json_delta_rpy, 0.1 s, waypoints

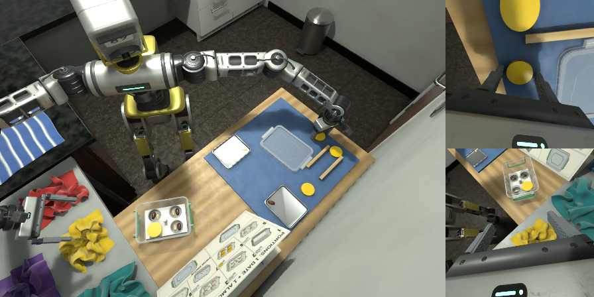R 510 -226 199, -1 71 -71, 100 1 0, 110. L 251 736 25, 0 0 -100, 24 -97 0, 66. Base. Camera 725 230 960, -45 6 -89, 15 99 -1

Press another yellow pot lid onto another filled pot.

{"right": {"position": {"x": -0.1, "y": 0.0, "z": 0.3}, "rotation": {"roll": 0.0, "pitch": 0.1, "yaw": 0.5}}, "left": {"position": {"x": 0.8, "y": -0.5, "z": -2.4}}, "base": {"forward": -0.1, "left": 0.0, "turn_left": 0.0}}
